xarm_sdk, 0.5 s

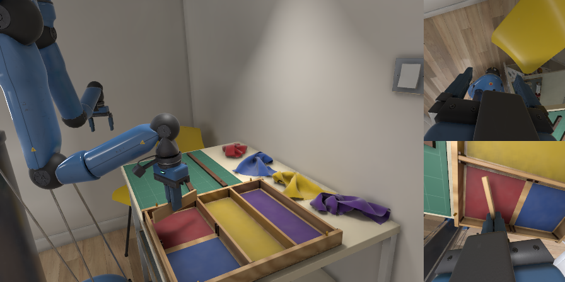R 366 -319 879, 1 0 -100, 39 -92 0, 7. L 245 639 905, 0 1 -100, 92 -39 0, 94. Base. Camera 195 -1021 1286, 37 88 -31, 91 -41 -7
right.set_servo_cartesian([366.4, -319.2, 878.8, -180.0, -0.5, 23.2])
right.set_gripper_position(63)
left.set_servo_cartesian([245.0, 638.9, 905.0, -179.7, -0.4, 67.2])
left.set_gripper_position(850)
base.move(0.0, 0.0, 0.0)

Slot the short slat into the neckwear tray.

right.set_servo_cartesian([371.3, -377.6, 879.2, -180.2, -0.3, 6.1])
right.set_gripper_position(2)
left.set_servo_cartesian([245.2, 639.0, 904.9, -179.7, -0.4, 67.2])
base.move(0.1, 0.1, 0.0)
